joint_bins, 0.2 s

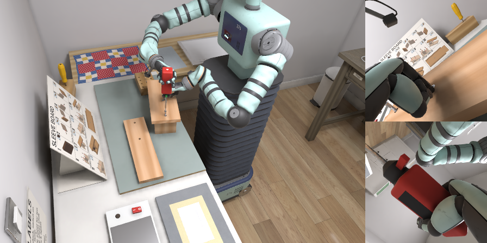R joints 66 28 -62 84 -41 41 2, 456 148 1179, 47 88 -8, -88 47 1, 16, tips 8 27 101, 15 68 108, 1 44 102. L joints 42 32 -72 122 22 -103 119, 402 22 987, 36 -13 -92, -93 6 -37, 0, tips 18 -37 68, 14 -42 105, 6 -36 63. Torso joints 369. Base. Camera 803 979 1867, -33 -63 -70, -91 42 5

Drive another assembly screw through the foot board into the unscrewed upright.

128 128 128 128 128 128 128 6 128 128 128 128 128 128 128 128 128 128 128 128 128 128 128 128 0 128 128 128 128 129 128 128 128 128 128 128 128 128
